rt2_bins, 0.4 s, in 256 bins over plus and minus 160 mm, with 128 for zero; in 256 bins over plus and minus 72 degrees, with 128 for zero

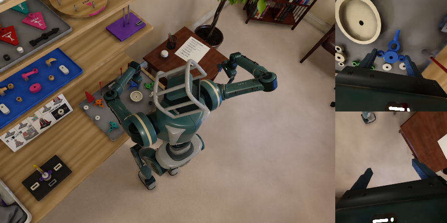R 169 -518 226, 0 0 -100, 99 -17 0, 110. L 509 -15 39, 0 0 -100, 95 31 0, 74. Base. Camera -331 508 1553, 31 -36 -88, -54 -83 15

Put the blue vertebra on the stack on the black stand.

0 128 128 128 128 128 128 0 103 191 165 128 128 108 105 128 128 128
